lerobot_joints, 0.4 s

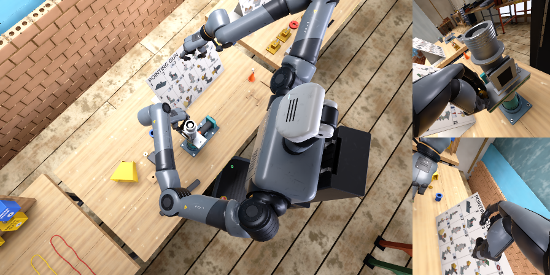R joints 40 121 -60 135 89 -23 17, 470 -370 334, 0 0 -100, 94 34 0, 16, tips 17 24 108, 26 68 109, 6 44 75, -13 40 66. L joints 58 17 -61 79 95 -81 -60, 449 -97 186, -13 10 -99, 59 80 0, 16, tips 18 -31 123, 25 -64 124, 6 -64 124, -13 -40 63. Torso joints 748. Base. Camera 229 252 1302, 8 -28 -96, -96 -28 0
{"right_j1.pos": 40.0, "right_j2.pos": 121.4, "right_j3.pos": -60.1, "right_j4.pos": 134.6, "right_j5.pos": 88.9, "right_j6.pos": -23.3, "right_j7.pos": 17.0, "right_grip.pos": 16, "right_thumb_x.pos": 17.2, "right_thumb_y.pos": 23.6, "right_thumb_z.pos": 108.0, "right_index_x.pos": 25.9, "right_index_y.pos": 68.0, "right_index_z.pos": 109.1, "right_middle_x.pos": 5.6, "right_middle_y.pos": 43.6, "right_middle_z.pos": 74.7, "right_ring_x.pos": -13.1, "right_ring_y.pos": 40.4, "right_ring_z.pos": 66.4, "left_j1.pos": 57.9, "left_j2.pos": 17.4, "left_j3.pos": -61.3, "left_j4.pos": 79.1, "left_j5.pos": 95.0, "left_j6.pos": -81.3, "left_j7.pos": -60.0, "left_grip.pos": 17, "left_thumb_x.pos": 18.0, "left_thumb_y.pos": -31.2, "left_thumb_z.pos": 123.1, "left_index_x.pos": 25.1, "left_index_y.pos": -64.0, "left_index_z.pos": 124.3, "left_middle_x.pos": 5.6, "left_middle_y.pos": -63.5, "left_middle_z.pos": 123.9, "left_ring_x.pos": -13.1, "left_ring_y.pos": -39.9, "left_ring_z.pos": 63.2, "t1.pos": 748.1, "forward.pos": 0.0, "left.pos": 0.0, "turn_left.pos": 0.0}

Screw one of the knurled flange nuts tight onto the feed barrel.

{"right_j1.pos": 40.1, "right_j2.pos": 121.4, "right_j3.pos": -60.0, "right_j4.pos": 134.8, "right_j5.pos": 88.6, "right_j6.pos": -23.3, "right_j7.pos": 17.5, "right_grip.pos": 16, "right_thumb_x.pos": 17.2, "right_thumb_y.pos": 23.3, "right_thumb_z.pos": 108.1, "right_index_x.pos": 26.1, "right_index_y.pos": 67.7, "right_index_z.pos": 109.3, "right_middle_x.pos": 5.6, "right_middle_y.pos": 43.6, "right_middle_z.pos": 74.8, "right_ring_x.pos": -13.3, "right_ring_y.pos": 40.0, "right_ring_z.pos": 65.9, "left_j1.pos": 65.3, "left_j2.pos": 6.6, "left_j3.pos": -63.8, "left_j4.pos": 62.8, "left_j5.pos": 98.2, "left_j6.pos": -96.8, "left_j7.pos": -86.0, "left_grip.pos": 14, "left_thumb_x.pos": 17.7, "left_thumb_y.pos": -31.5, "left_thumb_z.pos": 122.9, "left_index_x.pos": 25.0, "left_index_y.pos": -63.9, "left_index_z.pos": 124.2, "left_middle_x.pos": 5.6, "left_middle_y.pos": -63.6, "left_middle_z.pos": 123.9, "left_ring_x.pos": -13.2, "left_ring_y.pos": -39.9, "left_ring_z.pos": 62.1, "t1.pos": 748.0, "forward.pos": 0.0, "left.pos": 0.0, "turn_left.pos": 0.0}
